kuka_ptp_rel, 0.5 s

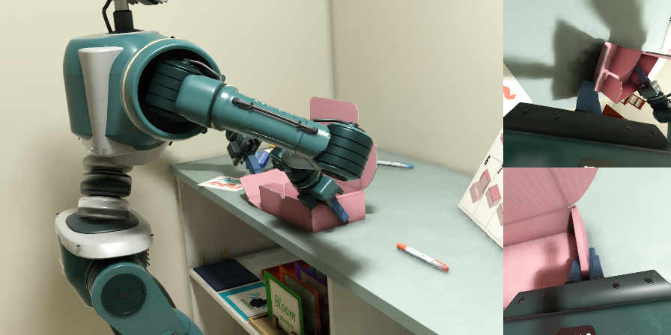R joints 63 40 -98 121 21 -76 89, 439 -109 825, 61 6 -79, 9 -100 0, 9. L joints 48 72 -72 107 112 -50 21, 395 227 847, 6 -66 -75, 7 -74 67, 0. Torso joints 394. Base. Camera -323 -1408 1338, 38 89 -25, 91 -41 -8

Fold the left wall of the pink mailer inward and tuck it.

R: PTP_REL {A1 -0.01, A2 0.02, A3 0.00, A4 -0.02, A5 0.00, A6 0.05, A7 -0.01}
R: GRIP(0.0)
L: PTP_REL {A1 -1.55, A2 0.72, A3 1.56, A4 -0.58, A5 5.35, A6 0.54, A7 -4.63}
